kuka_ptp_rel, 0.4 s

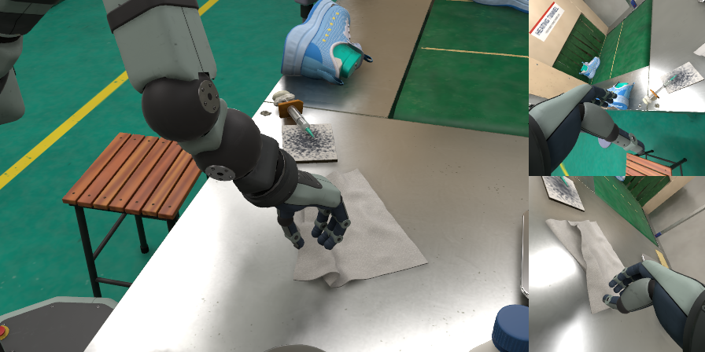R joints 141 20 -57 118 -52 5 -45, 396 -455 50, 2 0 -100, 100 4 2, 14, tips 13 26 104, 18 53 105, 3 53 105, -11 54 102. L joints 159 -5 60 105 51 -23 19, 434 -49 235, 0 0 -100, -100 0 0, 81, tips 13 10 103, 18 -89 104, 3 -89 105, -11 -90 102. Torso joints 631. Camera 130 -946 543, 32 75 -58, 90 -43 -5

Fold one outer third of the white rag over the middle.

R: PTP_REL {A1 -2.38, A2 5.52, A3 -0.06, A4 -1.74, A5 -1.71, A6 0.67, A7 -5.41}
R: GRIP(14.5)
